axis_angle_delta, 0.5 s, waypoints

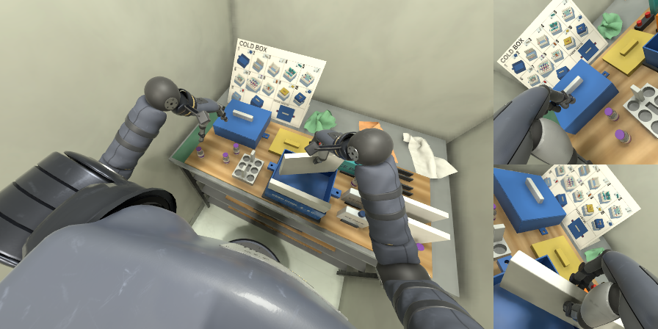R 480 -26 209, 0 0 -100, 87 50 0, 13, tips 15 31 124, 24 58 125, 6 59 125, -10 42 56, -22 41 51. L 421 318 225, 0 0 -100, -98 17 0, 96, tips 15 12 123, 21 -106 124, 4 -106 125, -13 -107 122, -28 -104 102. Base. Camera 110 30 684, 44 23 -87, 45 -89 0

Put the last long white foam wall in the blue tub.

right position: 1.2 0.0 -3.1; rotation: 0.07 -0.04 -1.00 9.6; gripper: 0.0; thumb: 0.2 1.8 -0.6; index: -0.2 -0.9 -0.4; middle: -0.1 -0.7 -0.3; ring: 0.0 0.0 0.0; little: 0.1 -0.1 0.1
left position: 0.0 0.0 0.0
base: 0.0 0.0 0.0
